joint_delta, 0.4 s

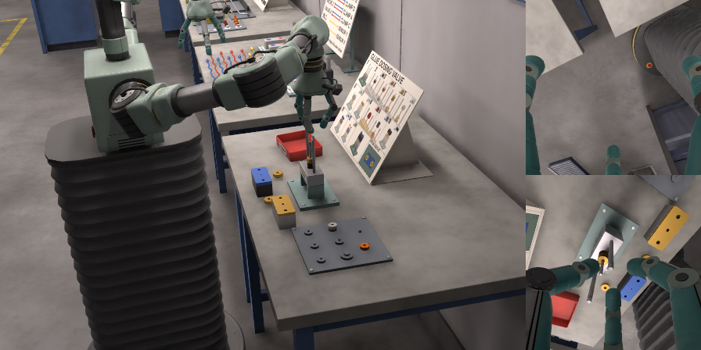R joints 114 44 -100 101 -110 115 22, 483 -239 229, 0 -1 -100, -100 8 0, 33, tips 0 -25 146, 22 12 146, -21 12 146. L joints -3 125 28 123 -82 106 -82, 305 336 323, 0 0 -100, 0 -100 0, 142, tips 0 82 147, 71 -41 147, -71 -41 147. Torso joints 355. Base. Camera 21 -1684 864, 19 87 -45, 97 -25 -7

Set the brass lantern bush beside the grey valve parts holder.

R439458522520487453587499t500501500i500500500m500500500 L501500500501500500500500 B500500500
